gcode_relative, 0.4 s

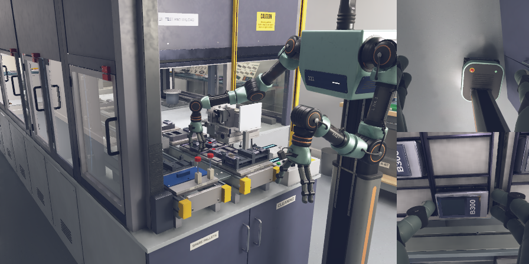R 422 -601 184, 0 0 -100, -27 96 0, 69, tips 0 -44 145, 12 43 147, -12 43 146. L 428 230 310, 13 1 -99, 2 -100 0, 126, tips 0 75 145, 12 -74 147, -12 -74 147. Base. Camera 1092 1034 798, -37 -88 -29, -92 39 0

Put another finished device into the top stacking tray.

T1 G91 G1 X0.2 Y0.2 Z-1.0 A0.0 B0.0 C0.0 S59.7
T1 M100 (thumb) 0.0 4.5 0.1
T1 M100 (index) 0.0 -5.6 0.1
T1 M100 (middle) 0.0 -5.3 0.0
